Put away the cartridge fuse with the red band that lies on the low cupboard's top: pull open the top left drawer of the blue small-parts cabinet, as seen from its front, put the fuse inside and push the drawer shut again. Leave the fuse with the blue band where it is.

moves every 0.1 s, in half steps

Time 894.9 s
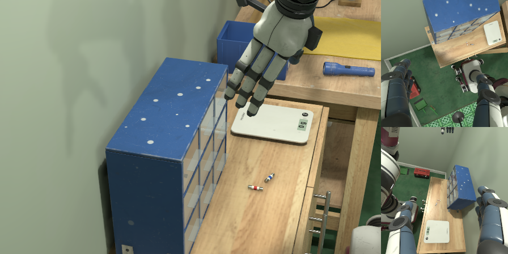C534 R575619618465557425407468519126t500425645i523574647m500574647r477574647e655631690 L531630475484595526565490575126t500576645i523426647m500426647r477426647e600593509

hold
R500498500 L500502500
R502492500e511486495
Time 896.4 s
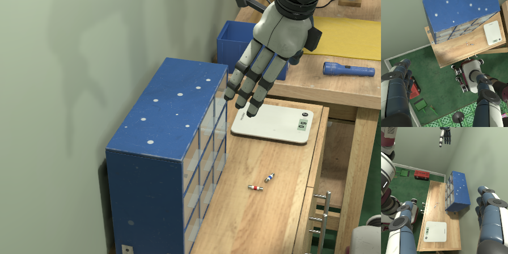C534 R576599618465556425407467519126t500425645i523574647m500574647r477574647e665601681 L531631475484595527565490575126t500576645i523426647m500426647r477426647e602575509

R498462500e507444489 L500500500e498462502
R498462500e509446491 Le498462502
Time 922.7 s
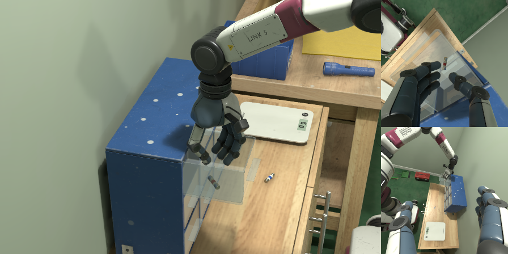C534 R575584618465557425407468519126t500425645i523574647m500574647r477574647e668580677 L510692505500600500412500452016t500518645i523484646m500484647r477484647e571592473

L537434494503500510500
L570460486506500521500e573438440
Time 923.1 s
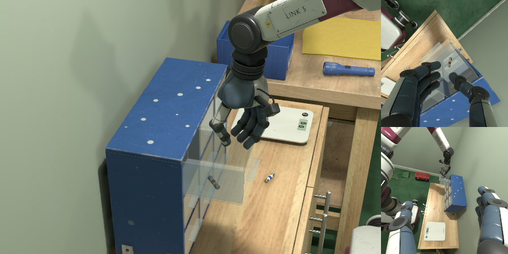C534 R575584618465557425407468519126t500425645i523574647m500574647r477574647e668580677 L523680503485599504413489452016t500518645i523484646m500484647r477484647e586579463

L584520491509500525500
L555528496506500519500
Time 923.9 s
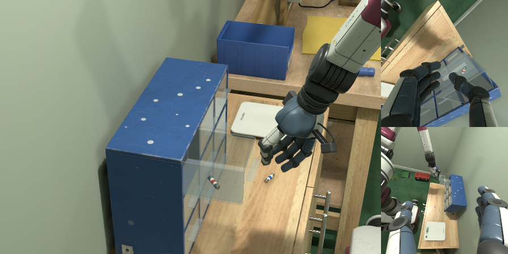C534 R576584618465557425407468519126t500425645i523574647m500574647r477574647e668580677 L539693503461591512418471451016t500518645i523484646m500484647r477484647e592573464

L463508510502500504500e477516504
L456498519e477498540
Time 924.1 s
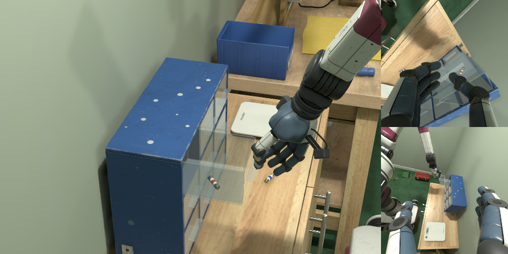C534 R575584617465557426407468519126t500425645i523574647m500574647r477574647e668580677 L535694503460591512418470450016t500518645i523484646m500484647r477484647e590575464

L450498518e478494556
L442500514e475492576
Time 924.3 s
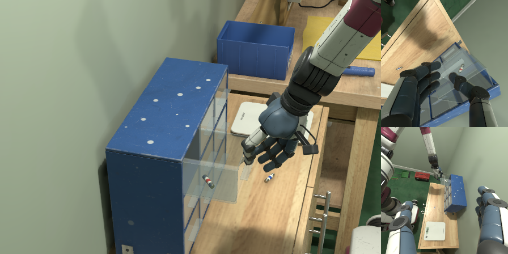C534 R576584618465557425407468519126t500425645i523574647m500574647r477574647e668580677 L530694506460591512418470451016t500518645i523484646m500484647r477484647e587574470

L438500515e474494586
L433498521e473512543
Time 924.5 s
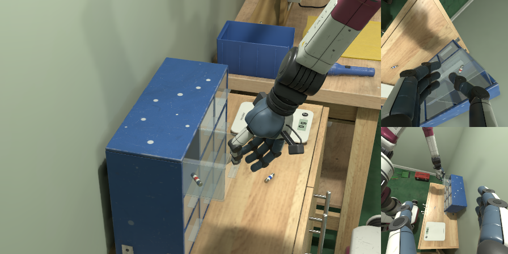C534 R575584617465557426407468519126t500425645i523574647m500574647r477574647e668580677 L524694507460591512418470450016t500518645i523484646m500484647r477484647e584574480

L433498523t500500501e472536483
L438498517e472544459
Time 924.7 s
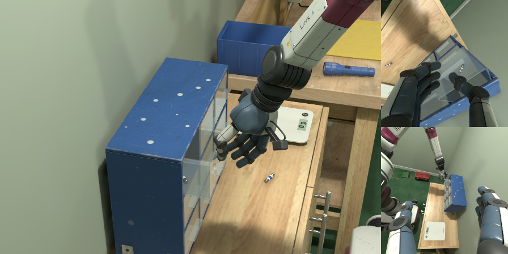C534 R576584619465557425407468519126t500425645i523574647m500574647r477574647e668580677 L518694509460591512418470451016t500518645i523484646m500484647r477484647e581577478

L442498514e473540471
L456498513e479530486
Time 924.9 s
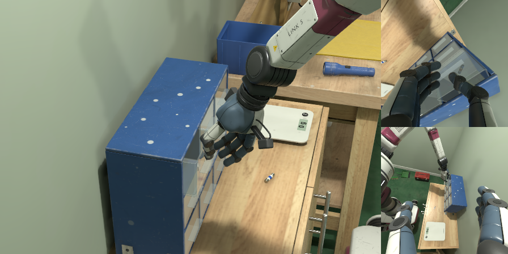C534 R575584617465557426407468519126t500425645i523574647m500574647r477574647e668580677 L512694510460591512418471450015t500517645i523484646m500484647r477484647e578582474

L471500511e485520492
L479500508
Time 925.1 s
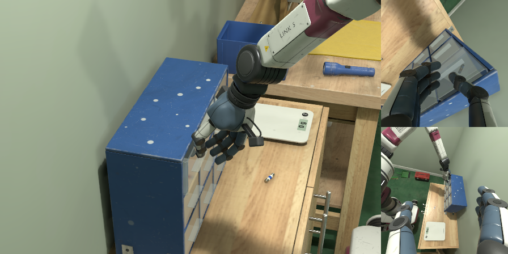C534 R575584618465557425407468519126t500425645i523574647m500574647r477574647e668580677 L508694512460591512418470451016t500517645i523484646m500484647r477484647e577584473

L481500504
hold
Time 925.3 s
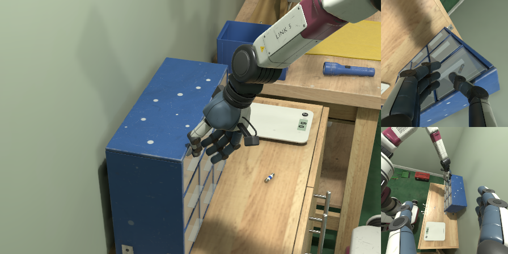C534 R575584618465557425407468519126t500425645i523574647m500574647r477574647e668580677 L505694512460591512418470450015t500517645i523484646m500484647r477484647e576586473

L496500502t500501500
Lt500502500
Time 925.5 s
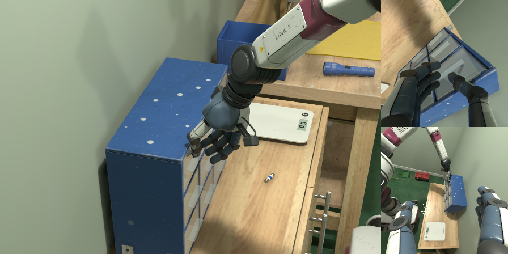C534 R576584618465557425407468519126t500425645i523574647m500574647r477574647e668580677 L505694512460591512419470450014t500516645i523484646m500484647r477484647e576586473

L496498502500500500500
Lt500503500
hold
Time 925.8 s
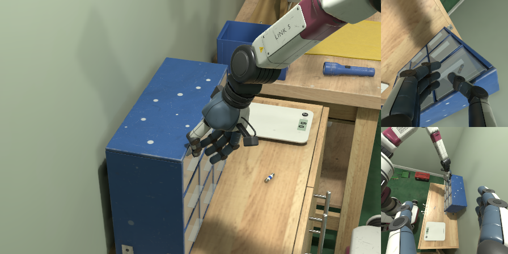C534 R576584618465557425407468519126t500425645i523574647m500574647r477574647e668580677 L505694512460591512419470450013t500515644i523484646m500484647r477484647e576586473

L498500502t500504501
L512500497t500505501
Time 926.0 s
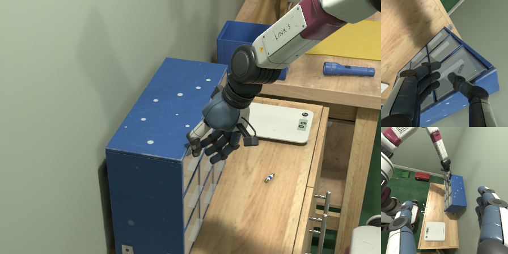C534 R576584618465557425407468519126t500425645i523574647m500574647r477574647e668580677 L505694512459591512419470450014t500516644i523484646m500484647r477484647e576586473

L529498491t500508501i500497501m500497500r500497500
L548494485t500514500i500488500m500488500r500488500
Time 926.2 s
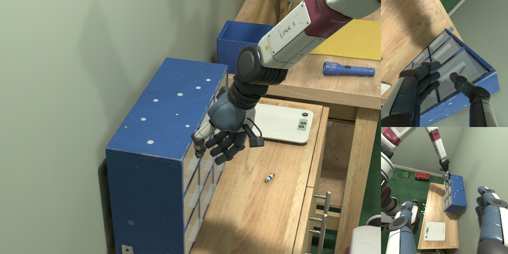C534 R575584618465557425407468519126t500425645i523574647m500574647r477574647e668580677 L508694512459591512419470450018t500519645i523484646m500483647r477484647e577583474

L561488481t500514500i500485500m500485500r500485500
L567482481i500488500
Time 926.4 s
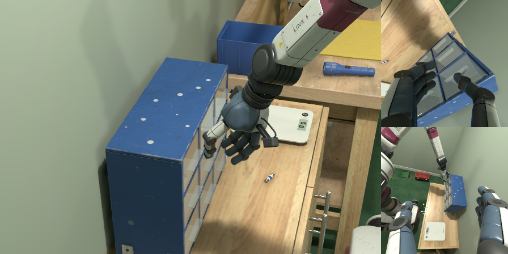C534 R575584618465557425407468519126t500425645i523574647m500574647r477574647e668580677 L516692509459590512419470450039t500529645i523473646m500473647r477473647e581578476

L565476481e547454509
L552478484t500502500e540464501
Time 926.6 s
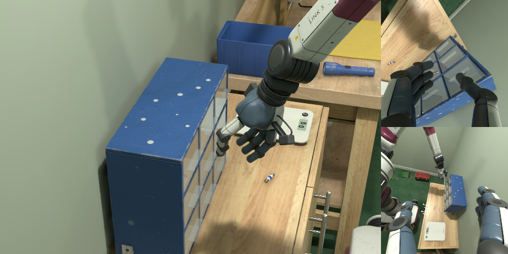C534 R575584618465557425407468519126t500425645i523574647m500574647r477574647e668580677 L522689507459590512419470450046t500533645i523469647m500469647r477469647e586573478

L540484488e530476497
L521492494e516488498
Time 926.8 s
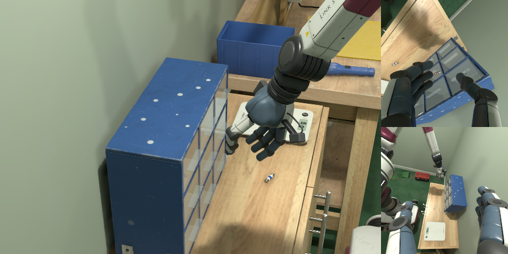C534 R576584618465557425407468519126t500425645i523574647m500574647r477574647e668580677 L526687506459590512419470450046t500533645i523469647m500469647r477469647e589570478

Le504498496
hold
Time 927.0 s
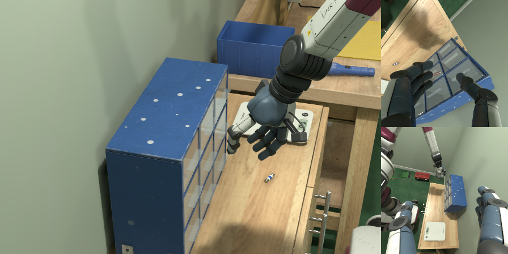C534 R575584618465557425407468519126t500425645i523574647m500574647r477574647e668580677 L526687506459591512419470450046t500533645i523469647m500469647r477469647e590569478

hold
hold
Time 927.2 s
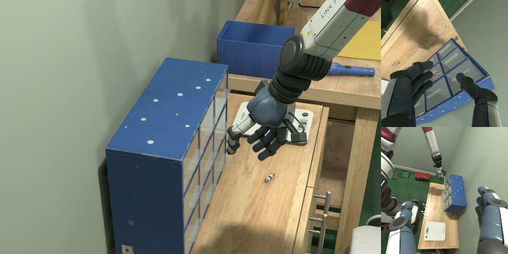C534 R575584618465557425407468519126t500425645i523574647m500574647r477574647e668580677 L526687506459591512419470450046t500533645i523469647m500469647r477469647e590570477

hold
L500500500
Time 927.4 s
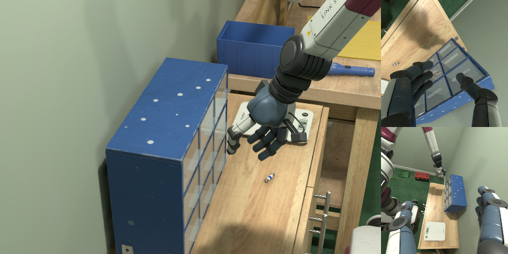C534 R575584618465557425407468519126t500425645i523574647m500574647r477574647e668580677 L526687506459591512419470450046t500533645i523469647m500469647r477469647e590570477

hold
hold
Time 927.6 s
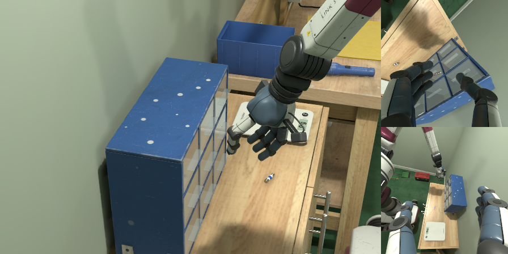C534 R575584618465557425407468519126t500425645i523574647m500574647r477574647e668580677 L526687506460591512419470450046t500533645i523469647m500469647r477469647e590570477

hold
hold
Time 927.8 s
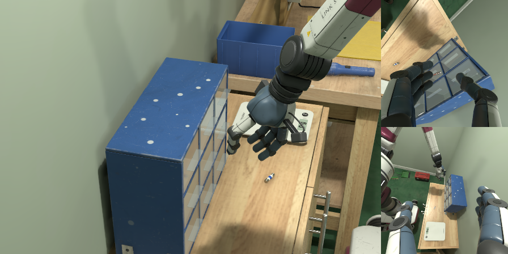C534 R575584618465557425407468519126t500425645i523574647m500574647r477574647e668580677 L526687506460591512419470450046t500533645i523469647m500469647r477469647e590570477

done
